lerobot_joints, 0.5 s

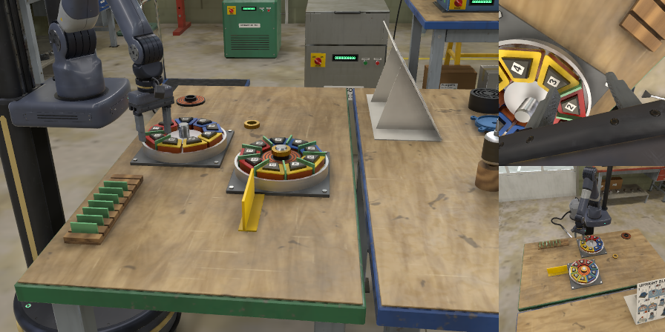R joints 37 37 106 0 36 2, 359 -227 92, 0 -1 -100, -63 -78 0, 70. Torso joints 590. Base. Camera 813 -1547 641, -14 89 -43, 99 14 -3
{"j1.pos": 37.1, "j2.pos": 37.3, "j3.pos": 106.0, "j4.pos": -0.4, "j5.pos": 36.3, "j6.pos": 2.2, "grip.pos": 64, "t1.pos": 590.2, "forward.pos": 0.0, "left.pos": 0.0, "turn_left.pos": 0.0}

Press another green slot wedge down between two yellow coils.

{"j1.pos": 52.9, "j2.pos": 44.3, "j3.pos": 92.8, "j4.pos": -0.3, "j5.pos": 42.7, "j6.pos": 20.2, "grip.pos": 64, "t1.pos": 590.1, "forward.pos": -0.1, "left.pos": -0.1, "turn_left.pos": 0.0}
